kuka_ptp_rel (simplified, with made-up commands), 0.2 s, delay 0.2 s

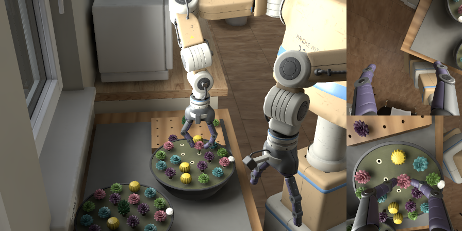R joints 89 31 -116 109 -65 -10 27, 333 -230 127, 0 0 -100, -77 64 0, 26, tips 0 -22 145, 0 21 146. L joints 119 24 -122 96 -68 24 -111, 419 233 299, 0 0 -100, 0 -100 0, 126, tips 0 75 146, 0 -74 147. Torso joints 624. Base. Camera 956 805 982, -39 -76 -53, -88 47 -2

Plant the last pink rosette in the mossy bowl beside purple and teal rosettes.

R: PTP_REL {A1 -0.72, A2 0.02, A3 -0.27, A4 -0.41, A5 0.50, A6 -0.60, A7 -0.47}
R: GRIP(11.5)
